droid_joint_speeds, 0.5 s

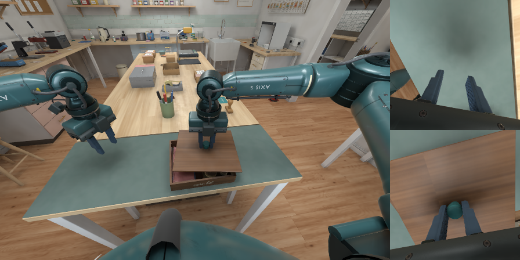R joints 103 32 -102 106 -80 83 -98, 425 -102 92, -1 0 -100, -18 -98 1, 25. L joints 105 49 -101 104 -81 88 -67, 455 224 111, -1 0 -100, 86 -50 -1, 40. Torso joints 381. Base. Camera 113 -13 437, 75 -12 -66, -16 -99 0

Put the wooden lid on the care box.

[-0.06, -0.11, 0.01, 0.00, -0.05, -0.04, -0.17, 1.00, 0.00, 0.00, 0.00, 0.00, 0.00, 0.00, 0.00, 0.64, 0.000, 0.000, 0.000, 0.000]
